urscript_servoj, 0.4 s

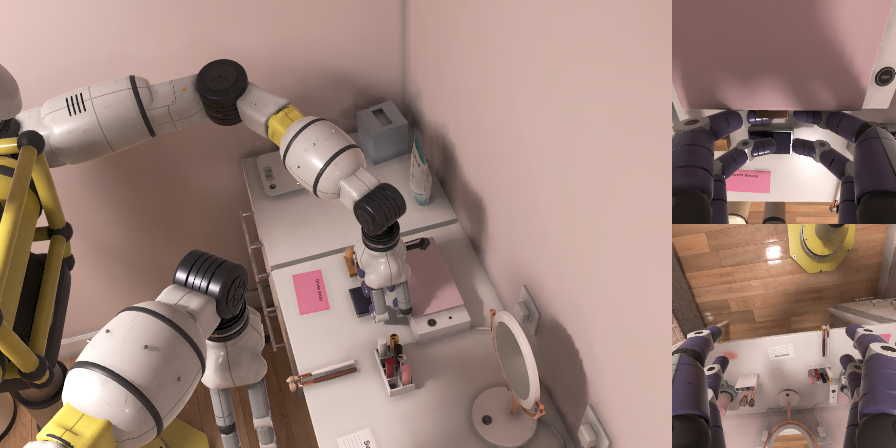R joints 141 43 -121 115 -55 83 146, 550 -290 1087, 0 0 -100, -7 100 0, 202, tips 29 -117 235, 29 116 235, -29 116 235, -29 -116 235. L joints 94 13 -104 66 100 -80 152, 838 93 780, -1 0 -100, 17 -99 0, 25, tips 29 25 211, 29 -25 210, -29 -25 210, -29 25 211. Torso joints 550. Camera 736 -968 2301, 0 66 -75, 99 -9 -7
servoj([2.4583, 0.7490, -2.1137, 2.0041, -0.9631, 1.4458, 2.5441]) # right
rq_move(0) # right
set_thumb([0.029, -0.117, 0.235]) # right
set_index([0.029, 0.116, 0.235]) # right
set_middle([-0.029, 0.116, 0.235]) # right
set_ring([-0.029, -0.116, 0.235]) # right
servoj([1.6475, 0.2280, -1.8218, 1.1572, 1.7383, -1.3901, 2.6469]) # left
rq_move(224) # left
set_thumb([0.029, 0.025, 0.211]) # left
set_index([0.029, -0.025, 0.210]) # left
set_middle([-0.029, -0.025, 0.210]) # left
set_ring([-0.029, 0.025, 0.211]) # left
set_torso([0.550])

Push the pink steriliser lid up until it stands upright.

servoj([2.4581, 0.7499, -2.1138, 2.0045, -0.9632, 1.4454, 2.5440]) # right
servoj([1.6654, 0.2314, -1.8076, 1.1605, 1.7400, -1.4097, 2.6473]) # left
rq_move(223) # left
set_index([0.029, -0.026, 0.210]) # left
set_middle([-0.029, -0.026, 0.210]) # left
set_ring([-0.029, 0.026, 0.210]) # left
